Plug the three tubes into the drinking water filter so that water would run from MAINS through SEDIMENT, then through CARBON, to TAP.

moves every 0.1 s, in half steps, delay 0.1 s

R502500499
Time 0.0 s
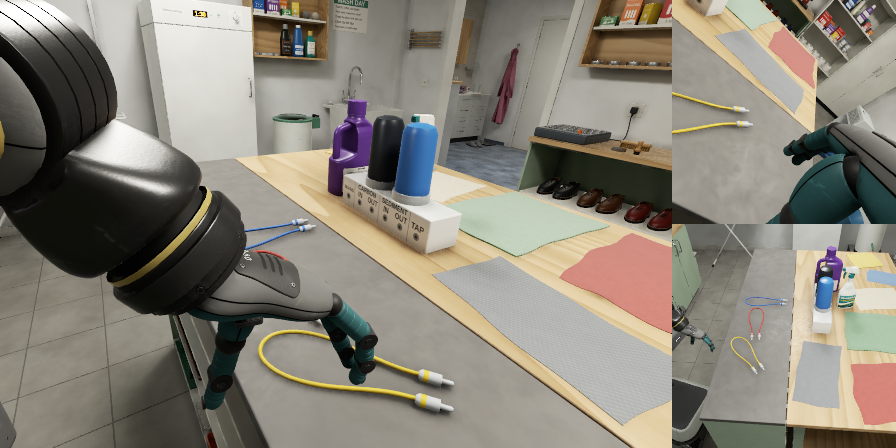C525 R490551294498600500595502531081t513490603i518589604m503589605e392484266

B501502501
B503508503
B506517505
B508526508
B511534511
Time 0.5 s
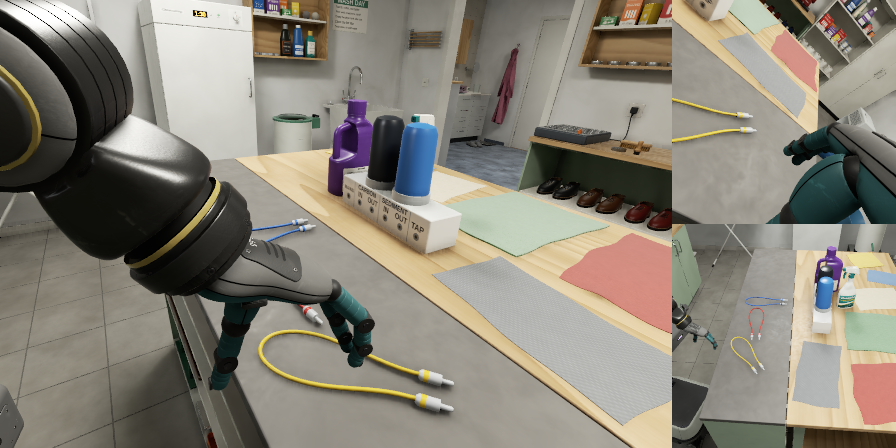C525 R490551300498600501595501532081t513490603i518589604m503589605e392484270

B514542513
B516549515
B518554517
B519559519
B520564521
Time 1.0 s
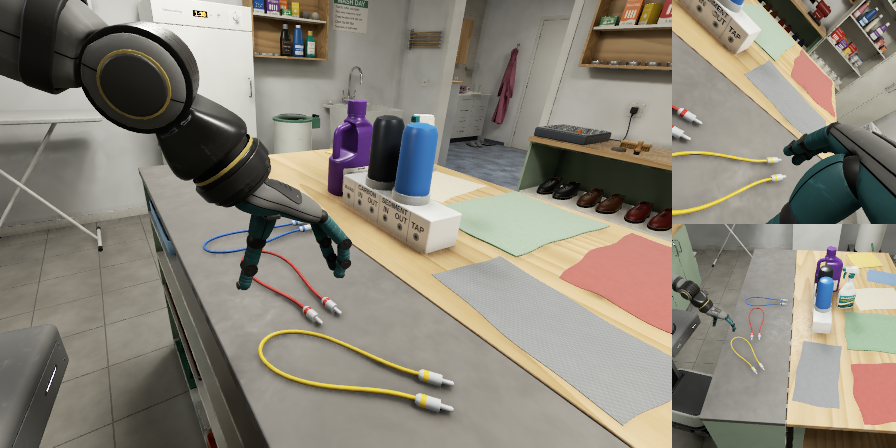C525 R487551332498600500593501537081t513490603i518589604m503589605e392484294

B521567522
B522568522
B522569522
B522569522
B522567521
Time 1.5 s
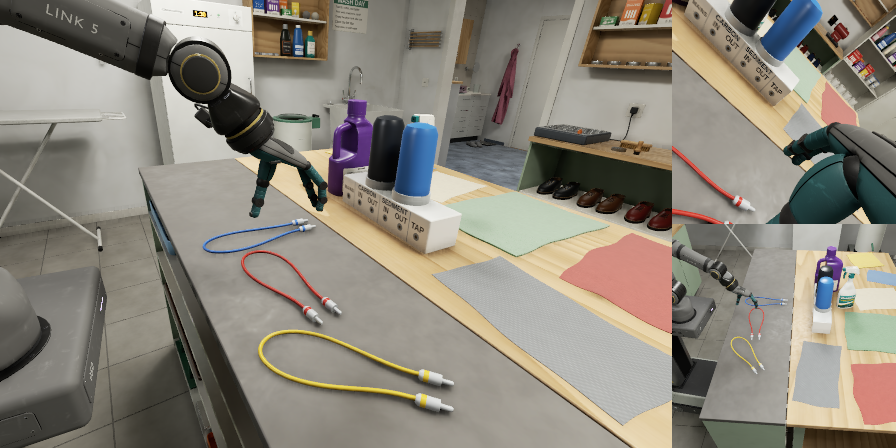C525 R480551377498600500589502545081t513490603i518589604m503589605e388484332

B521564520
B519560519
B517555518
B516549516
B514542513
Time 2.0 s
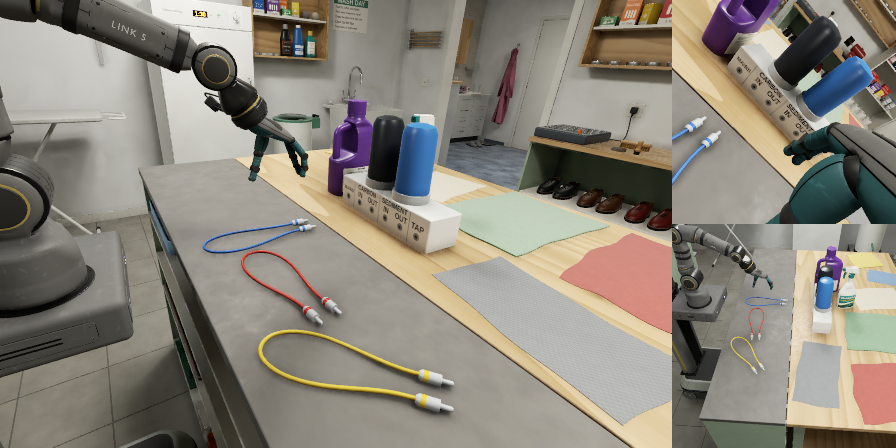C525 R471551418498600500586502551081t513490603i518589604m503589605e382484367

B512535511
B509527509
B506518506
B503509503
hold
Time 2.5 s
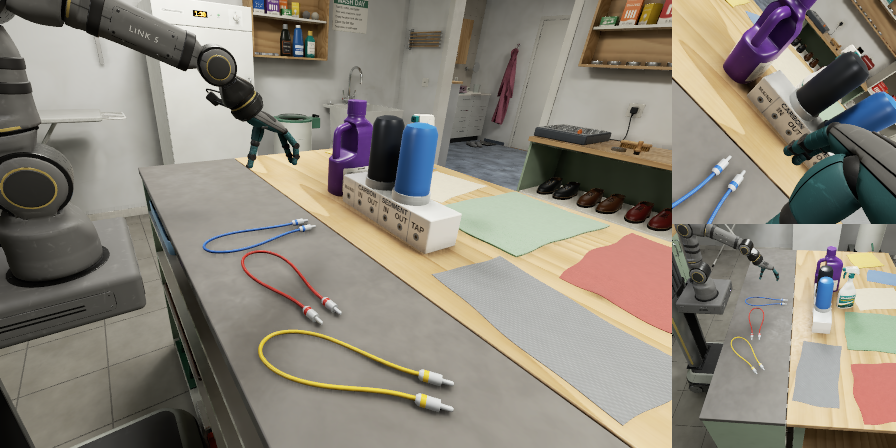C525 R466551437498600500584502554081t513490603i518589604m503589605e378484385

hold
hold
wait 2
Ri499500500m500493500
Ri497500500m500475495
Ri496500500m501455478
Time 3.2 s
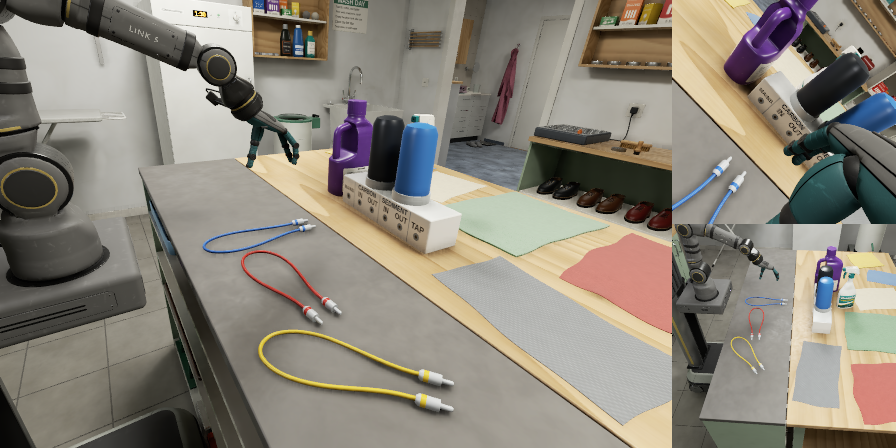C525 R466551436498600500584501554081t513490603i518589604m503588605e378484385

Ri496500500m502456461
Rm501473463
Rm500491481
Rm501498492
hold
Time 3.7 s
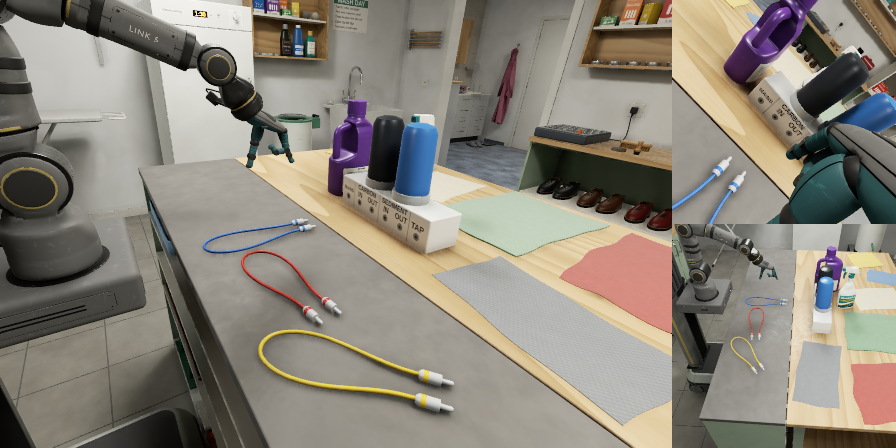C525 R466551436498600500584501554060t513490603i513588604m505537566e378484385

R502502499500502500500t500502500i500499500
R503506501504508500500t500505501i500495501m500500498
R503512501510516502500t500502501i500498501m500500499
R504518503515526503500t500504501i500499500
R503524505518532504500t500509502i500497501m500500499
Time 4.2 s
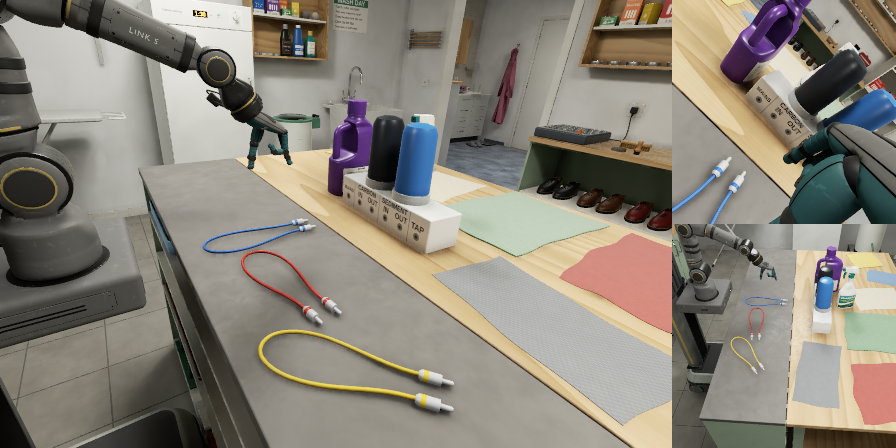C525 R466552437498600502586500550054t513493604i513582606m505536562e378484385

R503528505520536503500t500504500i500501499m500500501
R504530507521538502500t500507500i500497499
R503530505524540503500t500507499i500494498m500500501
R504532507524540503500t500506501i500496501m500500499
R503530505522540504500t500515500i500487501m500500497
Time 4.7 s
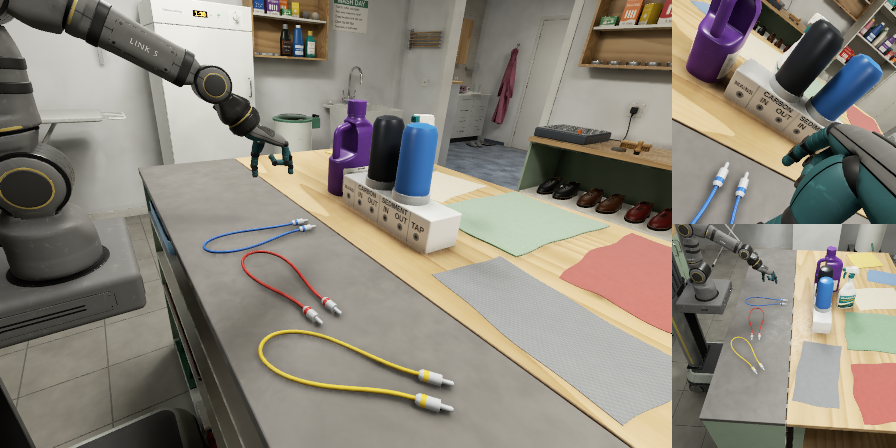C525 R466558438498598518597497526042t513502605i513577606m505536563e378484386

R503532505521540502500t500502500i500497500m499500500
R501532506523542502500t500506499i500495499m500500501
R502528508522538500500t500504499i500497498
R501518506515526499500t500500499i500500499
R502508504t500510499i500489499m500500498
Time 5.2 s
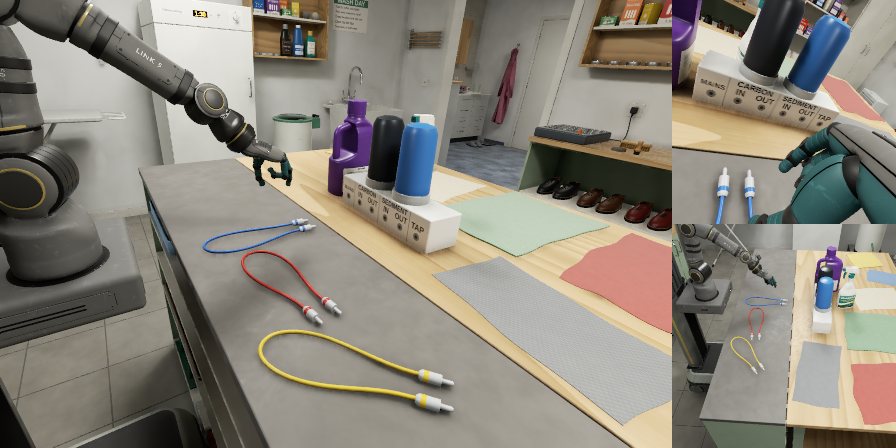C525 R467564440504594534600497495028t513512605i513568606m505536562e379484389

Rt500502500i500496500m499500500e495500512
Rt500508499i500492499m500500499
Rt500499500i500502500m500500501e490502516
hold
Re490502516
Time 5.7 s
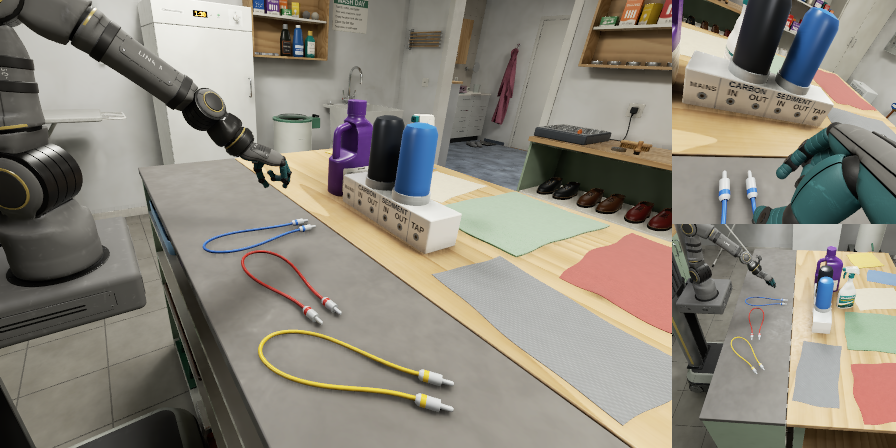C525 R467565441507593536599497490018t513518604i513561605m505536562e378484391

R501504502503506501500t500503501i500497501
R501512502511518499500t500504500i500496500e486504534
R500520504517528498500t500500501i500499500
R501526506519534497500t500501500i500498500
R499532507518536495500t501510498i501490498m500500499
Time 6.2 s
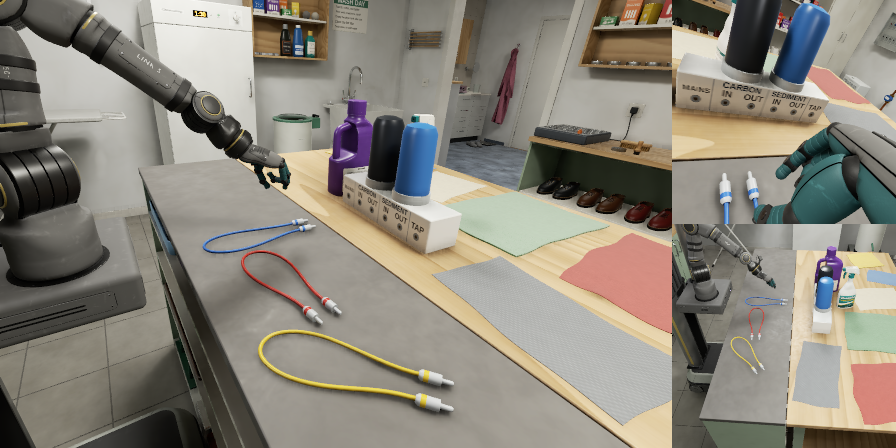C525 R467567441511591540598497482017t513519604i513560605m505536562e376485397

R501532506518536495500t500501500i500499500m500501500
R501532506517534494500t499500500i499500500m500500501
R500530504519534493500t499496501m500500501
R499530507518534491500
R499528507517534489500
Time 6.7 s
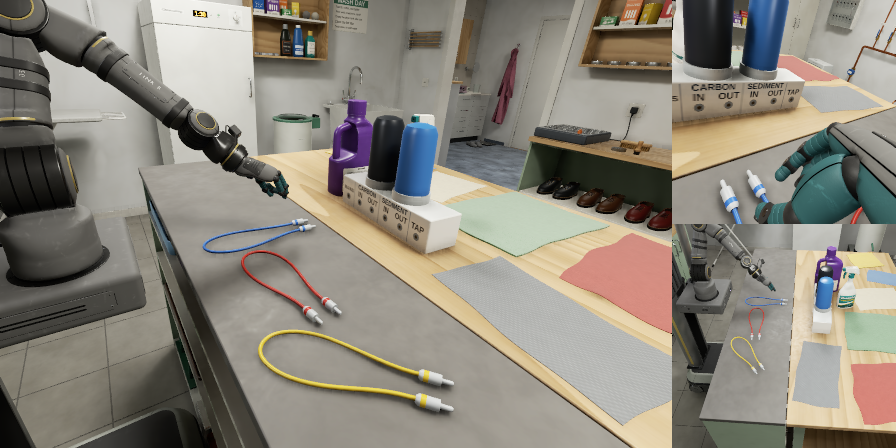C525 R468573443526584547590497456014t513521604i513558605m505537563e368491416

R499528507515534490500
R499528507515536490500
R499528507517536489500
R499526507516534487500
R499526507516534487500
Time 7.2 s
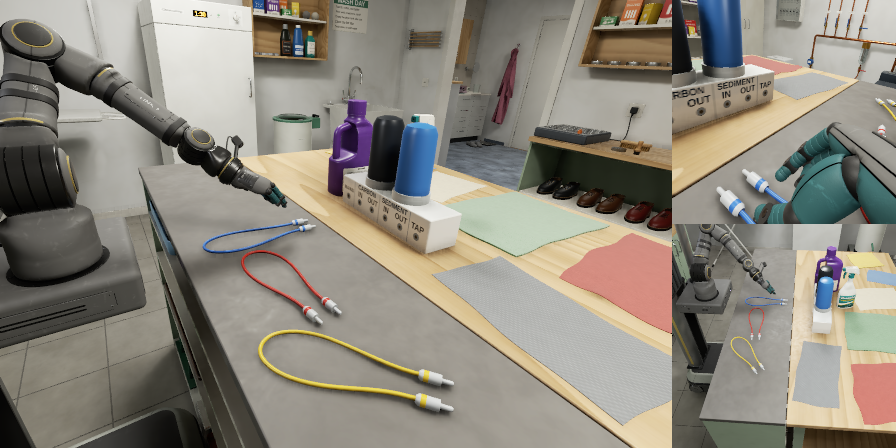C525 R468579445545575548575497434015t512520605i513558605m505537563e359505431

R500526509514534488500
R502526508515532490500
R501522506512526492500
R502516504510520493500
R501510502
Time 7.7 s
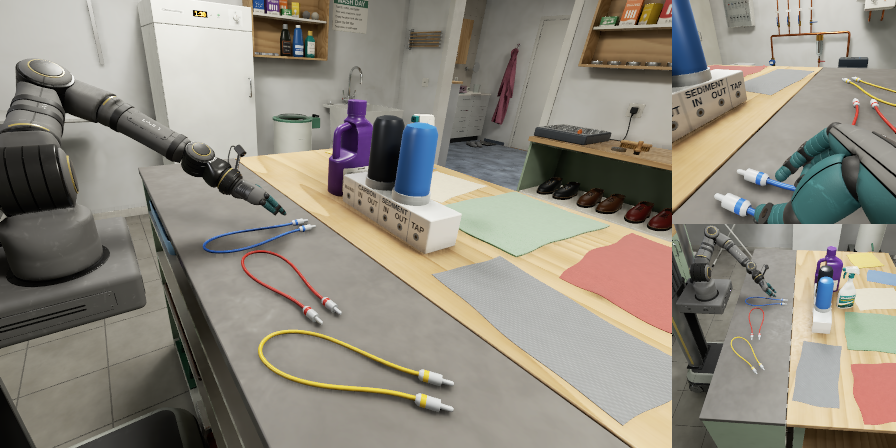C525 R468584446562566543557500418015t512520605i513558605m505537563e353520440

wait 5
R504498498
hold
hold
hold
R515512508
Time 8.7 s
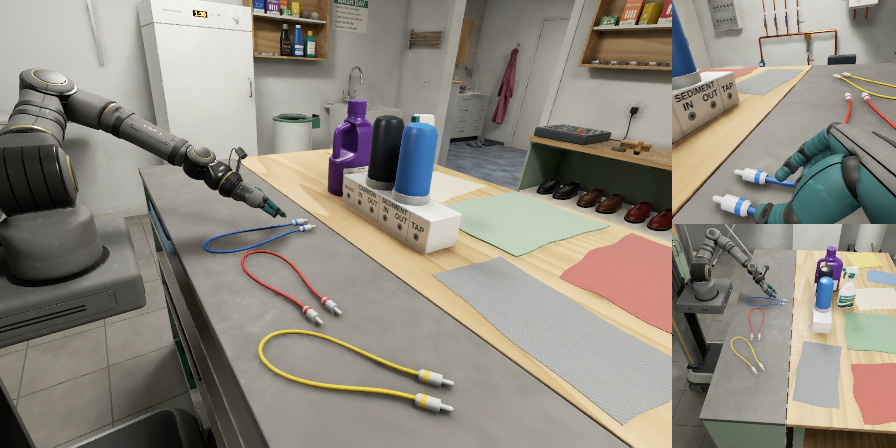C525 R469585446565563541553501415015t512520605i513558605m505537563e352524441

R531522518499500503500
R541532524
R540532525
R531528518
R522524513
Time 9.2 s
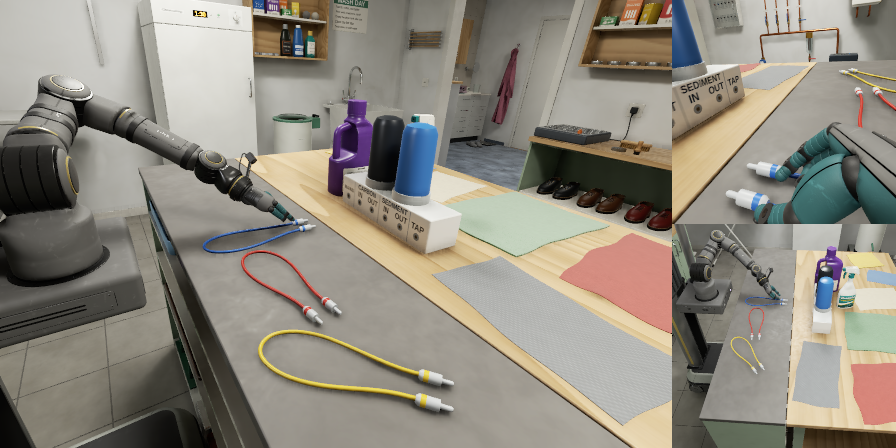C525 R474589450565564541553501415015t512520605i513558605m505537563e358527445

R517522507
R513522507
R510516502
R505510502
hold
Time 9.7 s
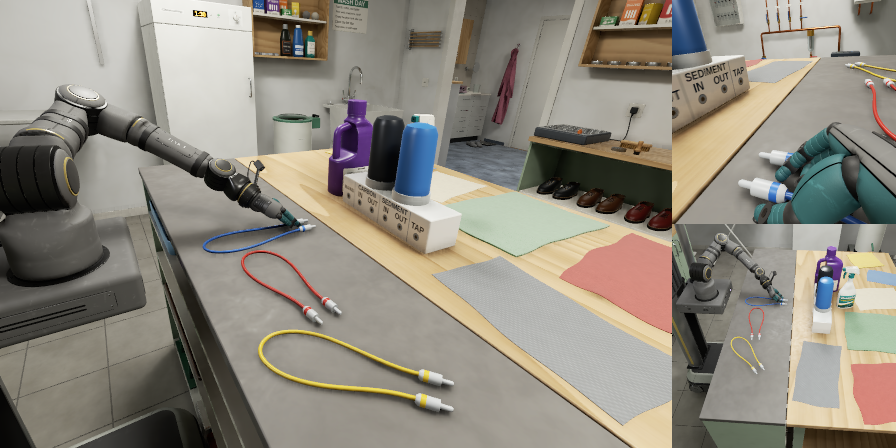C525 R478594452565564541553501415015t513520605i513558605m505537563e362531447

hold
Rt499505499i500498500
R503506501t499507499i500496500
Rt499507500
Ri500496500
Rt499503500i500495500
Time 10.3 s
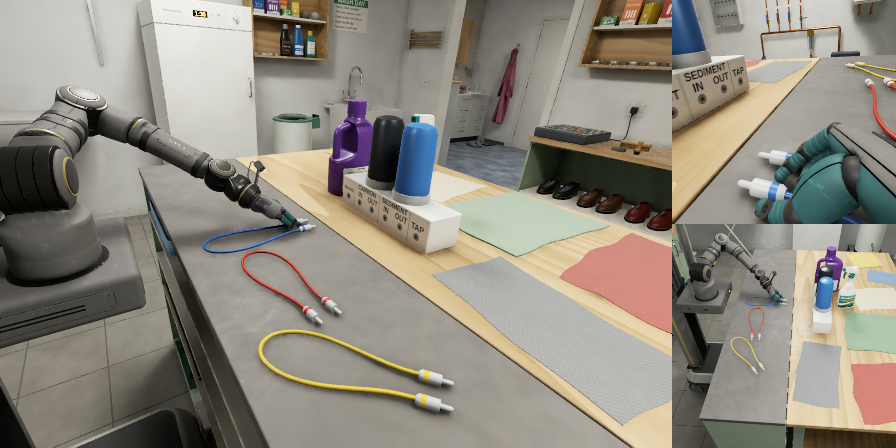C525 R478594452565564541553501415010t514525604i513557605m505537563e362532447

Rt499505500
Ri500494500
Rt499505500i500494500
R502504504t499505500i500493500
R504494503t499506498i500492498m500500499
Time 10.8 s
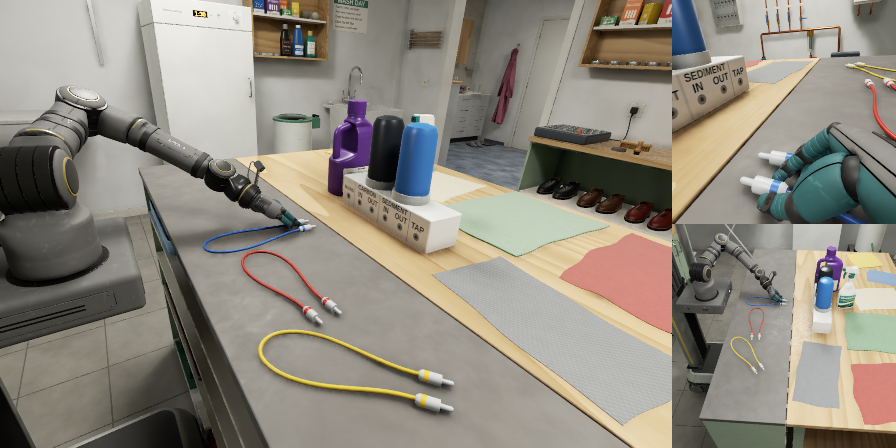C525 R478594452565564541553501415004t514529605i513554606m505537563e362532448

R504480503t500515494i502483493m500500497
R503468501t502523489i504475488
R499464498t502520492i503481492m500500497
R499474498t501512496i502489496m500500497
hold
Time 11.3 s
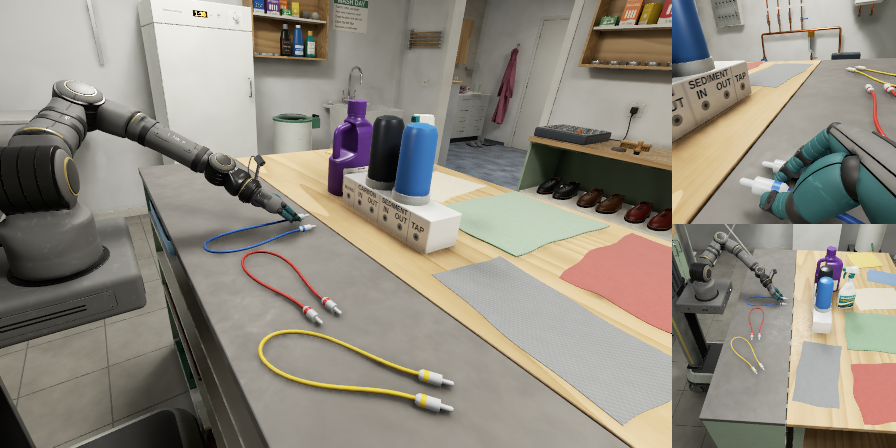C525 R478590452565564541553501415001t513530604i513551605m505537560e362528446

Rm500500497
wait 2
Rm500500498
hold
R504500500
R518494509500502500500m500500498e521494502
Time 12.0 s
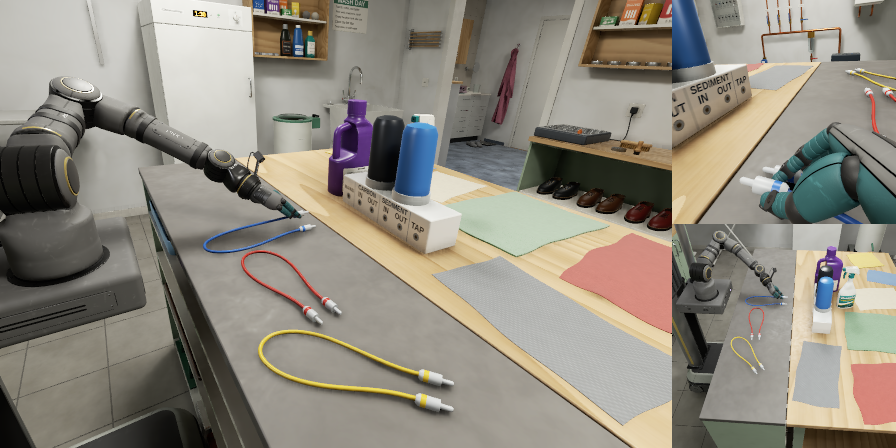C525 R478589452565564541553501415002t513530605i513552606m505537555e362527446

R537488519e535496507
R560482534500502500500e557500511
R578482543500504500500e570510514
R587490547502504499500e582520514
R589500547502506499500t502514495i502486495m500501499
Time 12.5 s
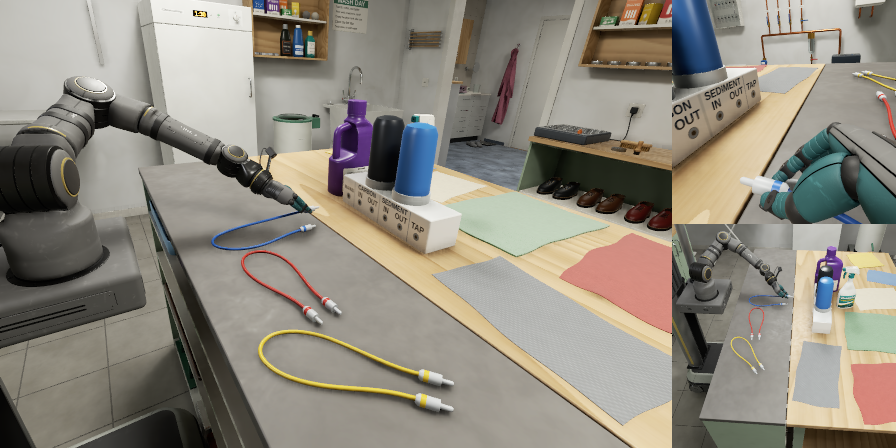C525 R486586457565564540551501414002t513530605i513552606m505537553e370527447

R582510541t502517493i503483493
R571516538502504499500t502519492i503481492
R558516531t502521491i503479491
R549514526502502499500t502523489i503476489
R545510522t503524489
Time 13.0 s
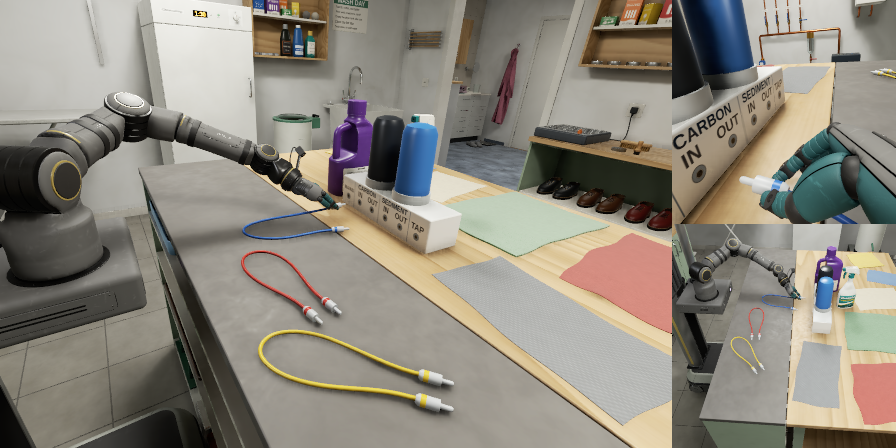C525 R503588466567564538548501412001t514531604i514552605m505538552e387535450

R540506520t502517493i501481492
R527504513500500500500t502510497i500488496
hold
hold
Rt501512496
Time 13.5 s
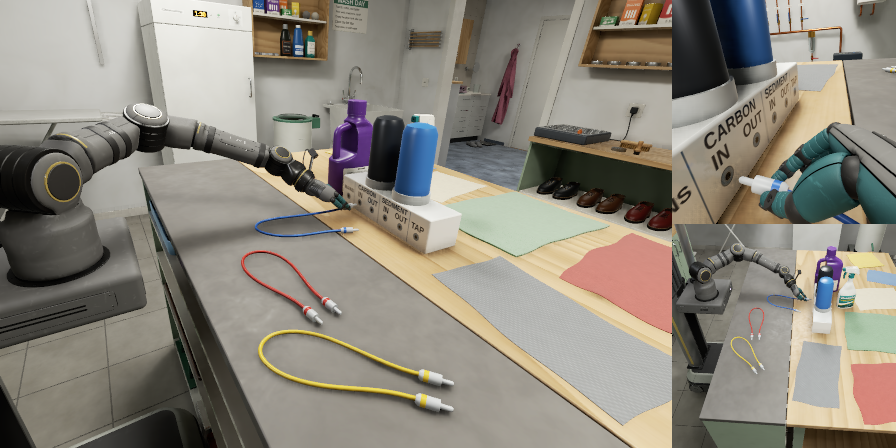C525 R510590470567564537548501412002t514530605i514552606m505538552e394539449

hold
hold
hold
R504496503
R506494508
R506494508
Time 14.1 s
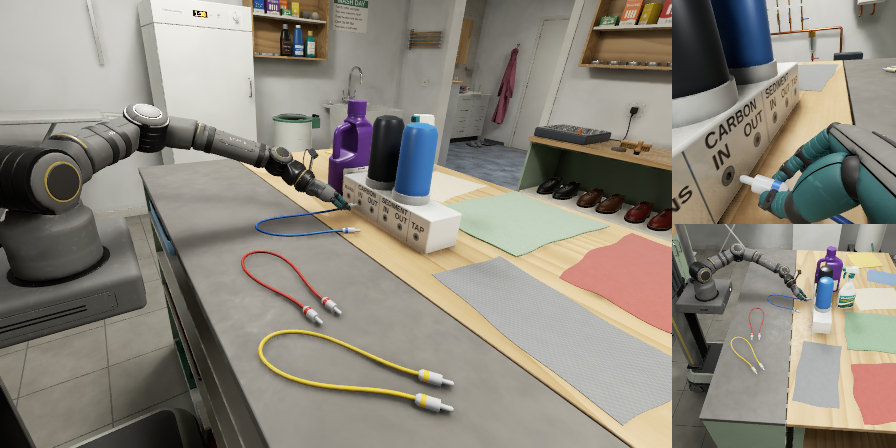C525 R510589470567564537548501412002t514530605i514552606m505538552e395539449

R505496506
R506496504
R506498504
R508498503
R508500503
